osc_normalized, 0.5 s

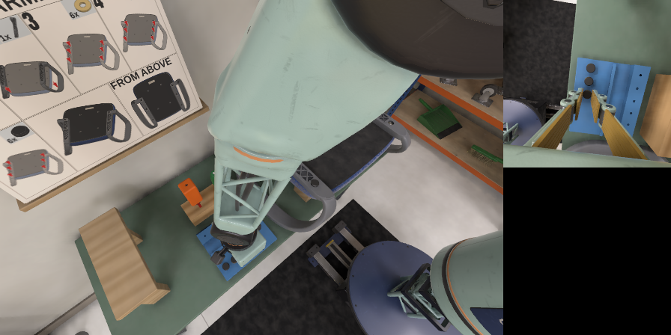R 481 -545 45, 0 0 -100, -1 -100 0, 22. Base. Camera 544 -409 841, -31 -39 -87, -78 63 -1

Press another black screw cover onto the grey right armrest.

[-0.283, -0.108, 0.467, 0.000, 0.000, 0.000, 0.84, 0.000, 0.000, 0.000]
